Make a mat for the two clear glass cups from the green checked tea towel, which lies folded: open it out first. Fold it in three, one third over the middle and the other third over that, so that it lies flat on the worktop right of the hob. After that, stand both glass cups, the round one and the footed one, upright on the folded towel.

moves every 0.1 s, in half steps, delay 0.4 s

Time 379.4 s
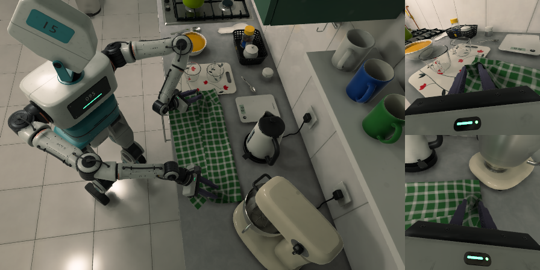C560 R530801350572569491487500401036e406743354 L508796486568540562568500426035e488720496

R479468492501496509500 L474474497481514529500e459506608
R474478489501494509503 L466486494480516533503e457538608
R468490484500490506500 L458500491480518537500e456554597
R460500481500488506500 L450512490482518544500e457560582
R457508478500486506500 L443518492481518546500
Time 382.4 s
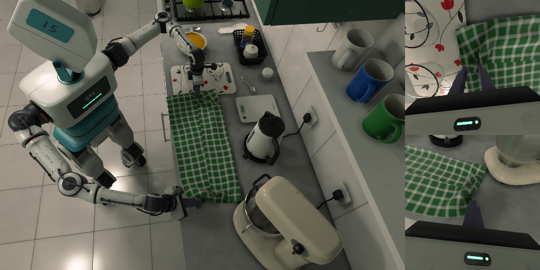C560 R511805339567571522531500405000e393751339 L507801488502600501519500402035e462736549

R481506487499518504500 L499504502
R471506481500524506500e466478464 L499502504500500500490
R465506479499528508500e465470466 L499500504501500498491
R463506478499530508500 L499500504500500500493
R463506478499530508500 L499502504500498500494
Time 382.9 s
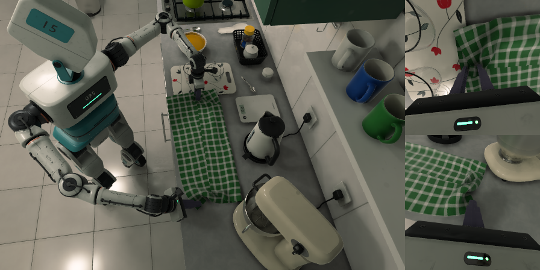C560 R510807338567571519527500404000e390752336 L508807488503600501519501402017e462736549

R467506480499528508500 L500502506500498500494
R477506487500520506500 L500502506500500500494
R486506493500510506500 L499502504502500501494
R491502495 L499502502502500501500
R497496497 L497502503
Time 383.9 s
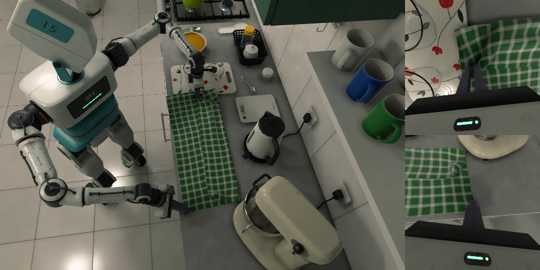C560 R499807331564577496494500400000e382743328 L507807490503600501520500402011e460738551

R488470515501472504500 L499498504
R491478514501478504500e496490499 L499500504
R495488507499488502500e500492500
R499494504500494500500e500498500
Re498500499 L501496498
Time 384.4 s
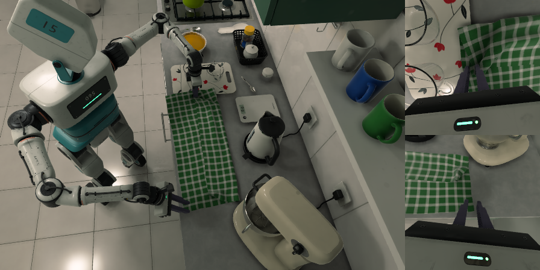C560 R498797333562578504506500400040e380740327 L505806492503600501520500402017e458740552

L497482497499500502500
L494466494499500504500
L484452490500500506503
L469450485500500506506
L441464474500500506500
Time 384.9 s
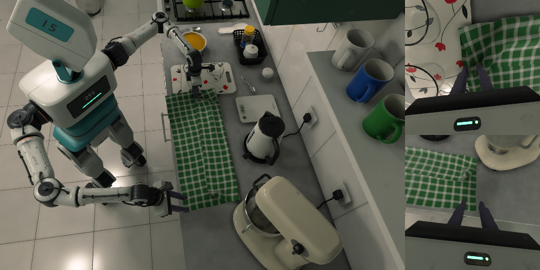C560 R496795334561579509515500401040e380739327 L504806492503600501520500402030e458739553

L415482469499500508510
L402492466499500508500
L402496466497500508500
L418496473498500506500
L442498479500500506500
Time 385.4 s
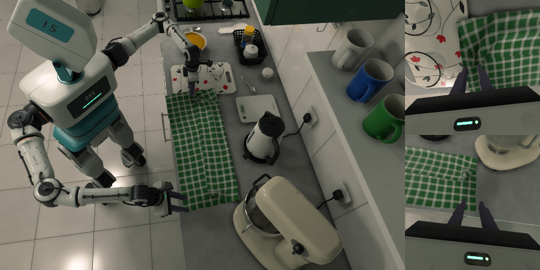C560 R496795334561579509515500401040e380738327 L494795488498600500520501402040e458738552

L468500488
hold
L498500499
hold
R500502500 L500502500
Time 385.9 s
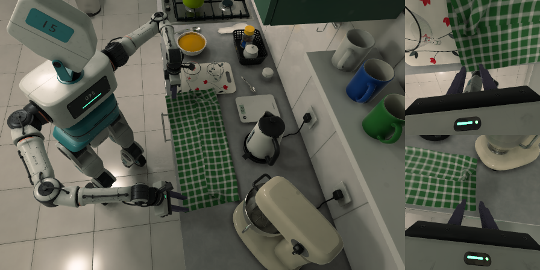C560 R496795334561579509515500401040e380738327 L473794480494600500519501402040e458738552

R502508501501500496500 L495510502
R502516505502500490500 L490522505498500499500e487516508
R504526508502502482500 L483536507e481524510
R503536510503502475500 L480546510498500499500e473526516
R502534511504500478500 L482546508e476520515
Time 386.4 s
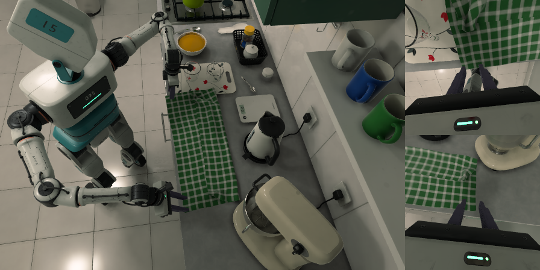C560 R497795334561579509515500401040e380739327 L473794480493600500520501402040e458739553

R501530509502500482500 L485540505
R502526505502500490500 L490532503
R501522503 L497524501
R500516500 L500516500
R500512500 L500510500e499492504
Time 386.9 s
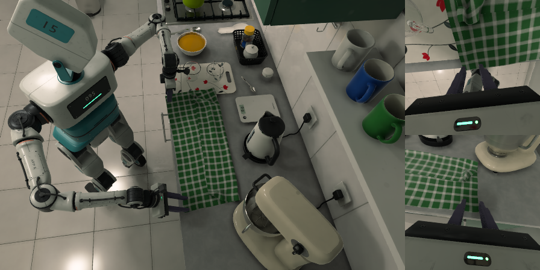C560 R497802337573568510514500401040e374746324 L468804482493600498519499402040e453743556

L500506500
hold
hold
R499506502499500502493 L501504496499500502490
R498504506499500502490 L502504494499500502490
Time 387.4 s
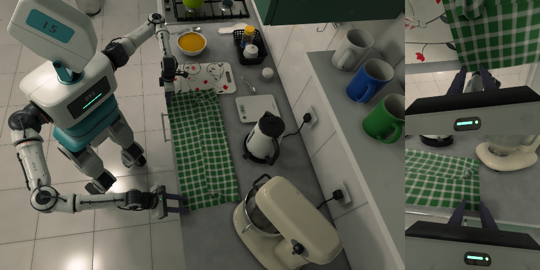C560 R497807337576564511514500401040e373750324 L467809483493600498520500402040e452743556

R499504508499500502490 L503504492500500500490
R499504508500500500490 L501504492
R499504508500500500490 L501504492499500502490
R497504508501500503490 L502504490497500501490
R497504508501500503490 L502504490498500499490
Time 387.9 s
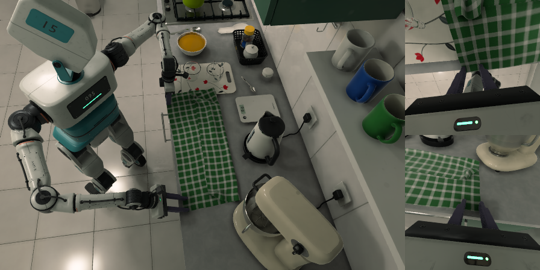C560 R497807338576564511514500401031e373750324 L468809482493600499520500402036e453742555

R499504508499500502490 L501504492500500500490
R498504512499500502490e504490499 L502504490499500502490
R497504514500500500495 L503504486499500502490
R498504510500500500495 L503504491499500502490
hold
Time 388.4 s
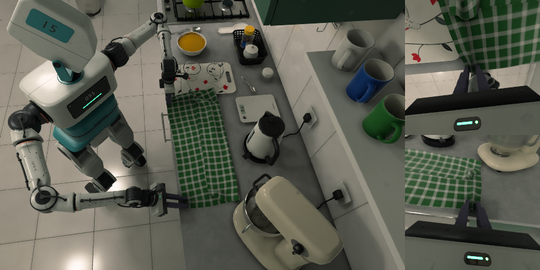C560 R497807340576564511514500401010e373750324 L468809480494600498520500402020e456741554

L500504500500500500495
L500504500500500500495
L500504500500500500495
hold
hold
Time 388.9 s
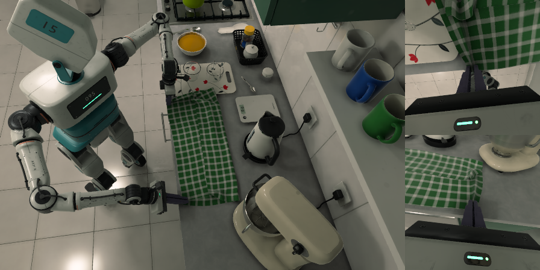C560 R497807342576564510514499401003e373749324 L468809478493600498519500402010e458740553

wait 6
R492500497501500503500 L495500496499500504500
R484496492501500504500 L488494491497500508500
R472488483501500504500 L478486484498500510500
R463482478500500506500 L468478478497500514500
R455480471500500506500 L462476476496500518500
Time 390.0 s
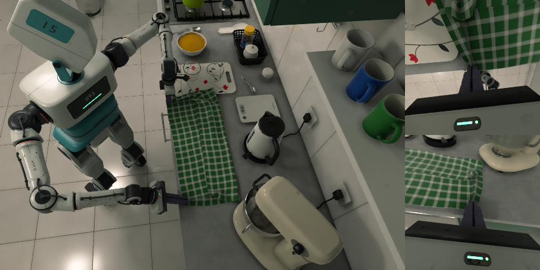C560 R496807342576564511514500401003e372749324 L468809478492600498519500402003e458740552

R451482470498500506500 L461478473496500518500
R448488468500500506500 L458484468498502518500
R447492464499502508500 L455490467497502520500
R444496461499502508500 L454492464494502521500
R443496462500502506500e453484489 L455492465495502519500
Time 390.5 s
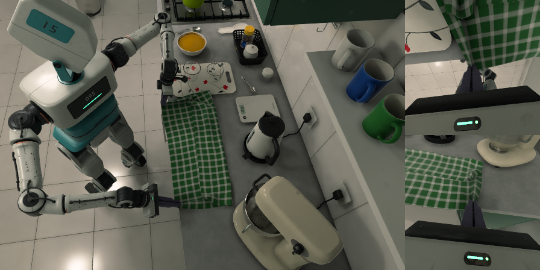C560 R485803336573568510513500401003e363745320 L459804472480598495519499402003e462737549

R445496465500502506500 L457494465498502518500
R452496468500502506500 L460494469496502518500
R464498476 L470496476497502514500
R476498485499502504500 L480496484497502509500
R488500491 L490498492
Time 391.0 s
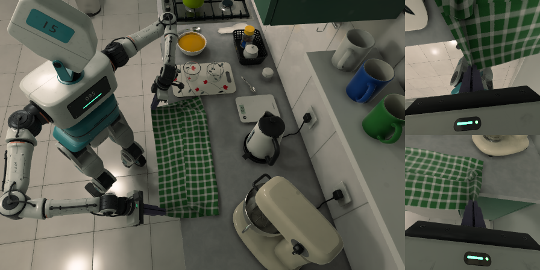C560 R470801325568573508511500401003e350742316 L447801462462592493517500401003e470731541

R497500497
hold
hold
hold
L502498501
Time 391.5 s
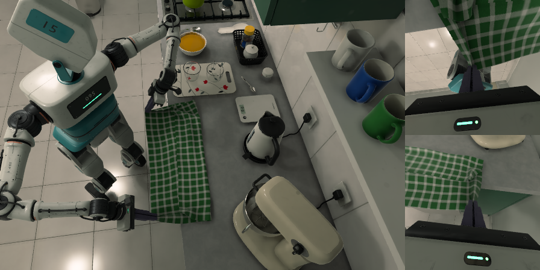C560 R464801322566575507510500401003e345741316 L442801458455589492516499401003e473731538

R506494500501500503500 L508492501
R515486501501500504500 L518484502
R525474503499500508500 L532470505
R535466504498500512500 L544458507502502501500
R543462505497500514500 L555454507
R547464504499500515500 L561456507502502501500e503480492
R556470505500500513500 L567464509502502501500
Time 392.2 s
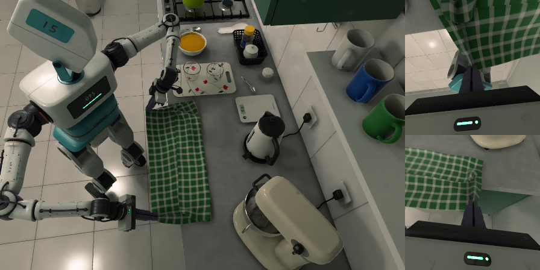C560 R466799322564576507510500401003e350739316 L445798459455589492516499401003e472730539

R561480507498502510500 L573474510502502501500
R567490507497502509500e582482538 L578488509499504502500
R567500507497502508500e584490543 L578498509499504502500
R563510508e574502542 L573512510501502504500
R557524506500504500500 L565526509501502504500
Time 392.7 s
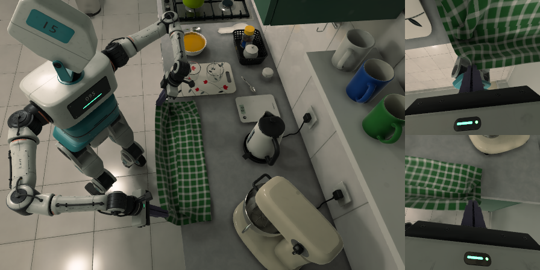C560 R480790323554584507511501401003e370734322 L461787461454589493515500401003e473727537

R554532505499504496500 L559538507501502504500
R549536505 L555544507500502506500
R546536502499502491500 L549542505500500506500
R542532502500502487500 L545540506499500504500
R537530503499502485500 L539536504499500504500
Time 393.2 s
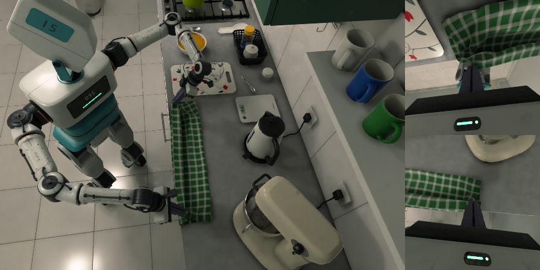C560 R497792325551586505509501400003e389735333 L481789463450586494512500401003e477725531

R535526504500502483500 L535534504500500506500
R531526503500502483500 L531532503501500504500
R527524501502502484500 L527528501499500504500
R519516501501502485500 L521520501
R513510500501502492500 L514514503499500502500
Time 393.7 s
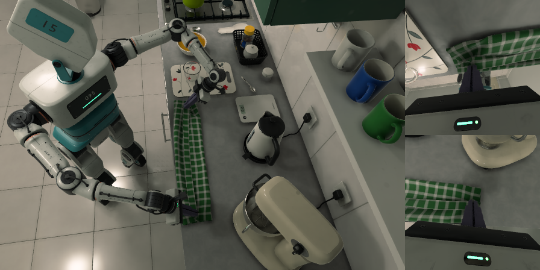C560 R508801326559581504507500400003e395743339 L494800465444583494511500401003e482728522

R506506500 L506508502
R502502501501500498500 L502504501501500498500
hold
hold
hold
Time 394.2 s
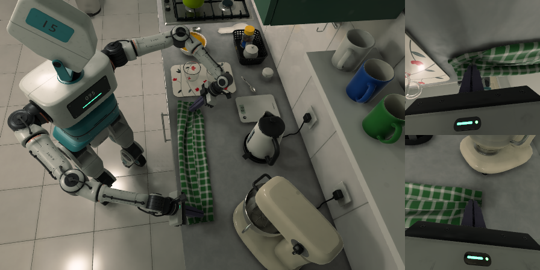C560 R514806327568573504506500400003e395748340 L499806465441580493511500401003e485730517

hold
R500502500499498497500 L500500500500508500500
R503502499499496496500 L501500503502518501500
R503502499501494492500 L502500501502526501500
R502502501502492488500 L502500501500532500500
R502502501502490488500 L501500503500536500500
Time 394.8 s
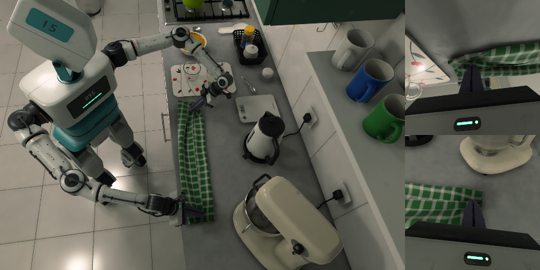C560 R514806327568573504506500400003e394748339 L500806465442581494511500401003e485730517

R503500499502490488500 L501500503500536500500
R501502498502494490500 L502502501500530500500
R501500498500496494500 L500500500500520500500
L500500500500510500500
hold
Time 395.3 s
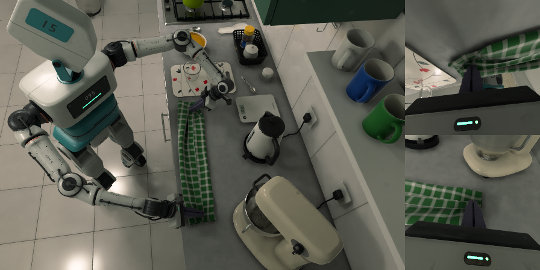C560 R514806327574566510513500401003e392753338 L500806466442581510482500402003e487730508

hold
R501502498500500500538 L500500500500500500538
hold
hold
hold
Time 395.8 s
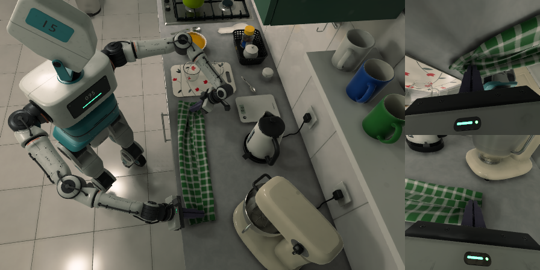C560 R514806327577563513516500401003e391754338 L500806466444581518470500405003e488730506

hold
hold
R499500502500500500505 L500500500500500500504
hold
hold
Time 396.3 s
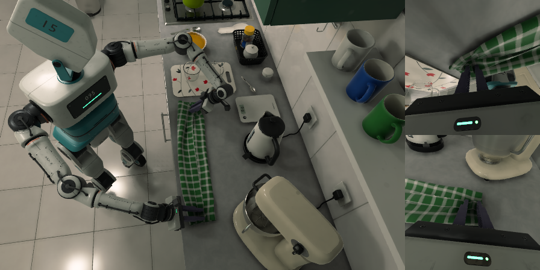C560 R514806326577563513516500401041e391754338 L500806466444581518470500405037e488730506

hold
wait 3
R500494500499500502500 L500494500
R500484500501500504500 L500484500499498497500e498486506
R498468499499502508500e508466495 L500468500498494493500
R494458500497502514500 L499458502498492489500
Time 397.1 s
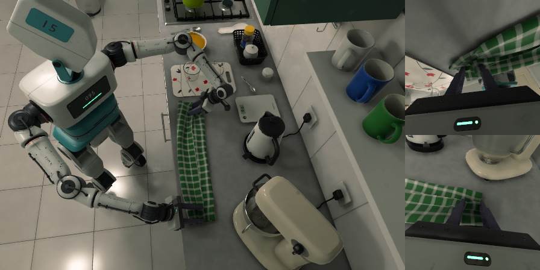C560 R514806327577563513516500401046e391754337 L500806466444581518470500405045e488730506

R488452498496502516500 L499454504497488484500
R485460499498502516500 L499456504497484480500
R482464496499500515500 L501460504496482477500
R480470497497500514500 L500462506496480475500
R480474497498500512500 L500466506496480475500
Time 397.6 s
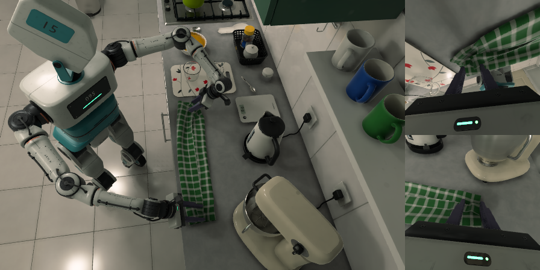C560 R513797326571570511515500401046e392746337 L500797466450586513476501403045e485725513

R484476498498500510500 L498470506497484480500
R489482496499500508500 L501478504498488487500
R492488497500500506500 L501486503499492491500
L499494502499496496500
hold
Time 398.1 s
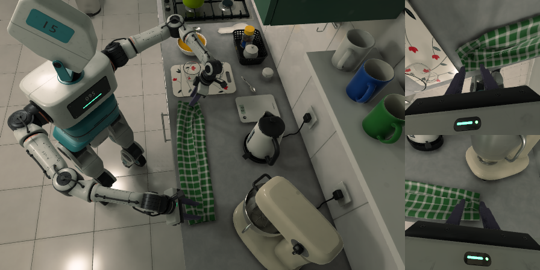C560 R508789326562578509514500401046e393738337 L500787468470595502493500400045e478722529

hold
hold
R500502500499500497497 L500502500502498494497
R501506503500500494500 L499506497503496486496
R502512501502502488500 L498512495503494474500
R504514499502502482500 L495518496505490463500
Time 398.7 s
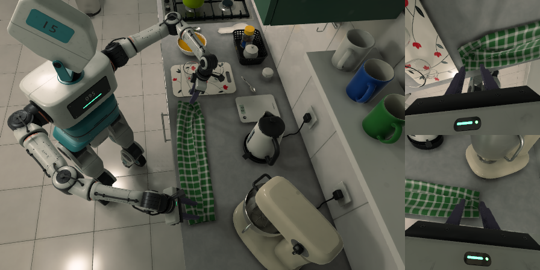C560 R507788325560580509514501401046e394736338 L500785468474597501497500400045e477723531

R504516499503502480500 L495518496505486457500
R504516499504502478496 L496518494506486455496
R504518501502502477500 L496518494506488455500e495498507
R504518501502502477500 L495518496506486455500e502490494
R504516501504502478500 L495514496506486453500
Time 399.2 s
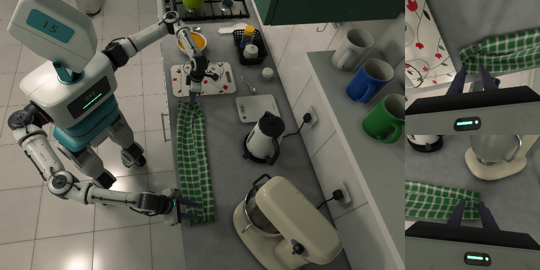C560 R508790326566574509513500401043e389740333 L499788467492600503503503400041e474724535

R504516499504502478500e478528490 L495514496506486455497
R504516499501502479500e481528493 L495514496505488457500
R504514501502502482497e482530498 L495510496504488461500
R502510501503502486500 L495506496502490471500
R500508500502502490500 L496504499502494482500
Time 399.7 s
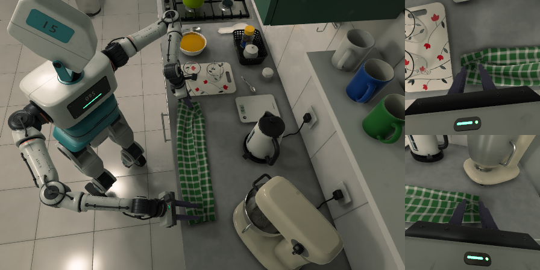C560 R509795326582557509511500401039e379750328 L498793466539591511519504402034e476722532

L498504499
L500502500501500498500
hold
hold
hold
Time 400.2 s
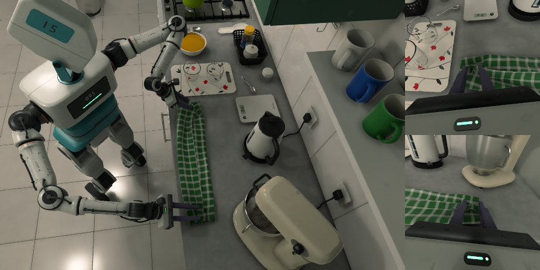C560 R509798326589546508509500400036e376756327 L496795465561577518528500404034e482719519

hold
R504506501 L502506501
R506512502 L504514501
R506520502500498500500 L508522503
R506524500500498500490 L512528502500500500490
R506524502 L510528502
R505518504500500500478 L508522501498500499479
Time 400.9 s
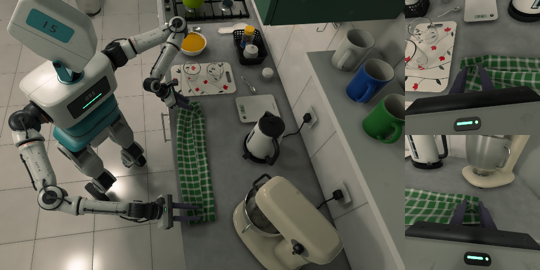C560 R510799326589545508509500400036e376756328 L497796465562577518528500404034e482720519

R502510505 L504512499
R502504507500500500486 L503504497500500500487
R500500506
R500498506 L501500496
R498498506 L499500496
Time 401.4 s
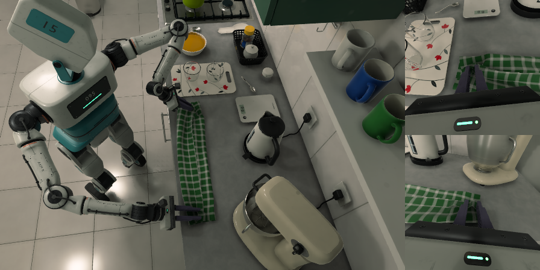C560 R511804327589546509510500401014e378760330 L499803466562577518528500404013e483723519

R498500506
hold
hold
hold
hold
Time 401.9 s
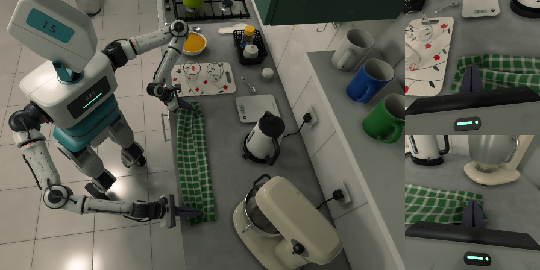C560 R511804328589545509510500401002e378760330 L500803465562577518528500404002e483723518

hold
R502500501499500502500 L502498501498502510500
R504498501501500504500 L504498499497506520500
R506494502499500508500 L506496502492508533500e466524575
R506490500498500512500 L508494503490512545500
R506490500499500515500 L509492503490514552500
R506490500499500515500 L508490501490516552500
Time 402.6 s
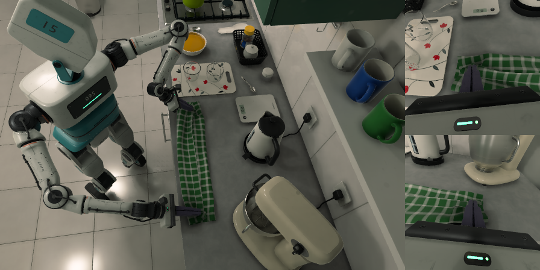C560 R511804328588546509510500401002e379759330 L500803465558580517527501404002e481723523

R507494498497500514500 L506492500492516552500
R509494499498500512500 L506496502493514555500
R510498502498502510500 L508504503495514554500
R510502502499502508500 L510508502498514552500
R511502500500500506500 L510510502500514553500
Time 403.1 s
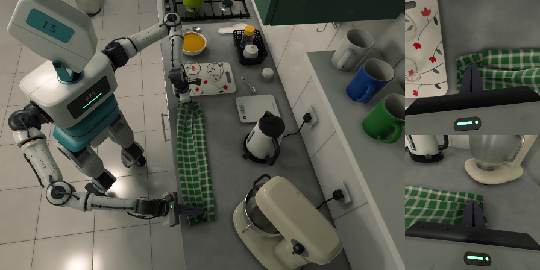C560 R513801329582556508510500401002e384752332 L502800465519598504514501401002e474727536

R511500500500500506500 L512508502500514553500
R510502502499500508500 L514506503500514553500
R510502502 L511504504499514549500e539518399
R508502501499500504500 L509504503499510538500e528522412
R504502499499500504500 L508500501500506523500e517522436
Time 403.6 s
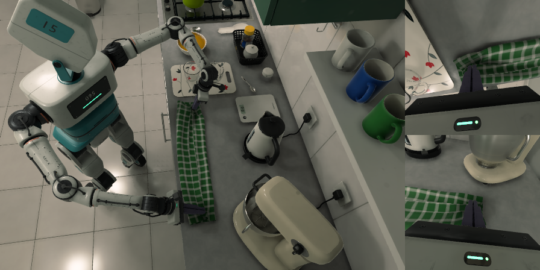C560 R516801329577563508510500400002e391750336 L504802466467595502501502400002e482727522

L504500501500504511500e509512465
R500498500
hold
L502500501
hold
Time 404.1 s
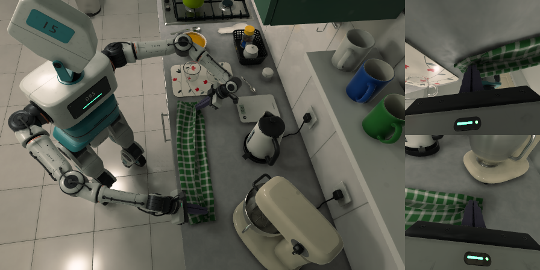C560 R518802329574567507510500400002e395749340 L507802466437577505491500400002e489732503

hold
hold
hold
R502504501501500498500 L504502501
R504508499501500496538 L508506503501500503538
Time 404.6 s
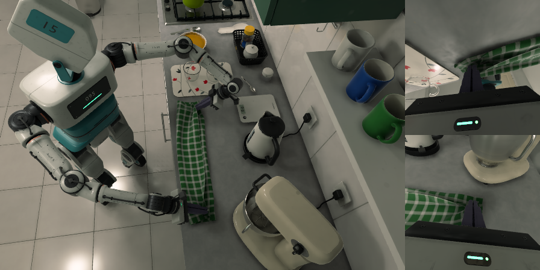C560 R518802329574567507510500400002e395749340 L507803466436577506490500400002e489732502

R506512500502500494500 L509508503
R506514500500500494540 L509508503499500502540
R504510501499500496537 L508506503499500502540
L504502501500500500526
R500502500501500498500
R500500500
R500498500 L502498501
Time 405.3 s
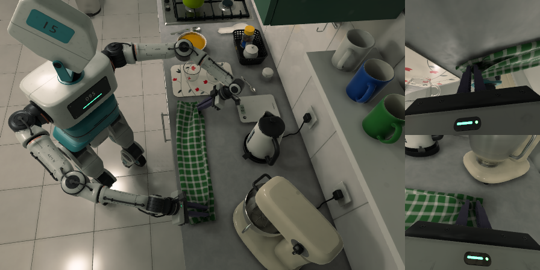C560 R519804329577564507510500400041e394752340 L509804467435576506491499400030e489734498

R500494500499500502500 L502494501501500498500
R496480499500500506500 L504480501500498494500
R494464500498500510500 L507464505500496487500
R490454498498500512500 L506454506499492480500
R484456498499498515500e503456499 L502452507498490476500
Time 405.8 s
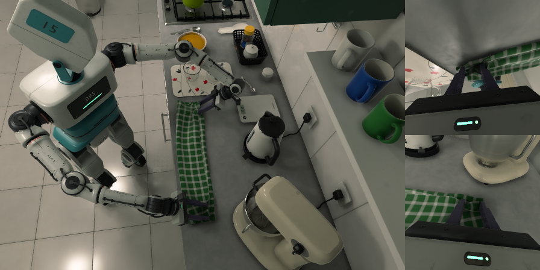C560 R519804329577563507510500400046e394752340 L510804467435576506490500400045e489734498

R480464497499498515500e501458498 L495456507500488470500
R478470496499498515500 L492460504501488468500
R476474496499498515500 L492462505501488468500
R478474496498500512500 L492464505500490470500
R482482498498500510500 L492472504498492476500
